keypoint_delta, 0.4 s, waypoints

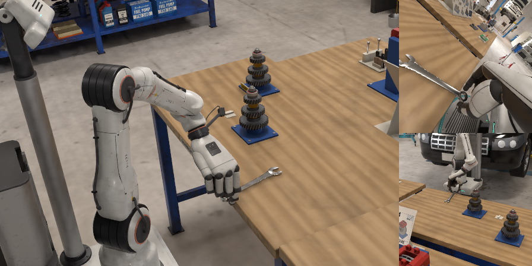R -17 984 1317, 0 100 0, 56 0 -83, 21, tips 21 36 177, 22 97 178, 9 61 105, -14 57 92, -30 55 83. Base. Camera 998, -5 50 86, 100 10 0

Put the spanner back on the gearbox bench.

R499503500504499494497499505t500505500i500496500m500500501r500500502l500500501 B500500500
